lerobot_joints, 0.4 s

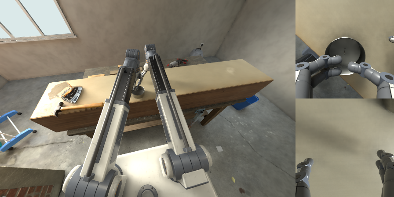R joints 0 102 227 0 -102 -90, 683 -170 281, 0 0 -100, 0 100 0, 126, tips 0 -75 146, 12 74 147, -12 74 147. L joints -23 108 153 0 -108 160, 552 -47 324, 0 0 -100, 72 -69 0, 10, tips 0 14 130, 12 -13 131, -12 -13 131. Torso joints 680. Camera 35 -16 844, 60 -13 -79, -21 -98 0
{"right_j1.pos": 0.0, "right_j2.pos": 102.2, "right_j3.pos": 227.1, "right_j4.pos": 0.0, "right_j5.pos": -102.3, "right_j6.pos": -90.0, "right_grip.pos": 100, "right_thumb_x.pos": 0.0, "right_thumb_y.pos": -74.9, "right_thumb_z.pos": 145.6, "right_index_x.pos": 11.5, "right_index_y.pos": 73.6, "right_index_z.pos": 146.7, "right_middle_x.pos": -11.5, "right_middle_y.pos": 73.6, "right_middle_z.pos": 146.7, "left_j1.pos": -23.4, "left_j2.pos": 108.3, "left_j3.pos": 153.0, "left_j4.pos": 0.1, "left_j5.pos": -108.0, "left_j6.pos": 159.5, "left_grip.pos": 8, "left_thumb_x.pos": 0.0, "left_thumb_y.pos": 14.2, "left_thumb_z.pos": 129.6, "left_index_x.pos": 11.5, "left_index_y.pos": -12.8, "left_index_z.pos": 131.0, "left_middle_x.pos": -11.5, "left_middle_y.pos": -12.9, "left_middle_z.pos": 130.9, "t1.pos": 680.0}

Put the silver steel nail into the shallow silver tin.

{"right_j1.pos": 0.0, "right_j2.pos": 102.2, "right_j3.pos": 227.1, "right_j4.pos": 0.0, "right_j5.pos": -102.3, "right_j6.pos": -90.0, "right_grip.pos": 100, "right_thumb_x.pos": 0.0, "right_thumb_y.pos": -74.9, "right_thumb_z.pos": 145.6, "right_index_x.pos": 11.5, "right_index_y.pos": 73.6, "right_index_z.pos": 146.7, "right_middle_x.pos": -11.5, "right_middle_y.pos": 73.6, "right_middle_z.pos": 146.7, "left_j1.pos": -20.4, "left_j2.pos": 109.6, "left_j3.pos": 153.0, "left_j4.pos": 0.1, "left_j5.pos": -109.4, "left_j6.pos": 156.5, "left_grip.pos": 63, "left_thumb_x.pos": 0.0, "left_thumb_y.pos": 51.1, "left_thumb_z.pos": 145.2, "left_index_x.pos": 11.5, "left_index_y.pos": -52.3, "left_index_z.pos": 146.9, "left_middle_x.pos": -11.5, "left_middle_y.pos": -52.5, "left_middle_z.pos": 146.8, "t1.pos": 680.0}
